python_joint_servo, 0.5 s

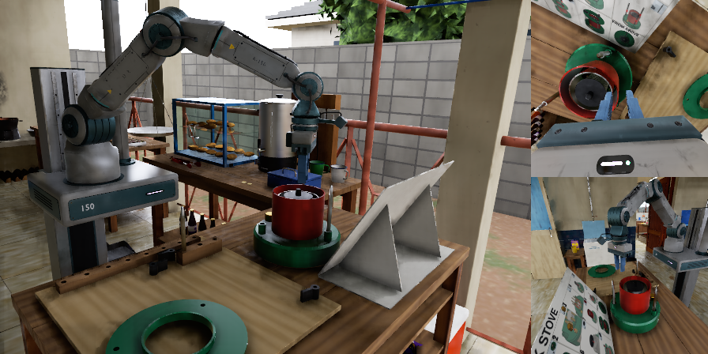R joints -15 46 27 74 -21 64 14, 593 312 1039, 0 0 -100, 50 -87 0, 24. Torso joints 591. Camera 1156 -417 1279, -67 70 -26, 72 69 2
arm.servo_j([-0.265, 0.807, 0.463, 1.290, -0.368, 1.125, 0.242])
arm.gripper.move(0.024)
torso.move(0.591)

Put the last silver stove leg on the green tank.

arm.servo_j([-0.047, 0.557, 0.513, 1.810, -0.353, 0.870, 0.207])
arm.gripper.move(0.026)
torso.move(0.590)
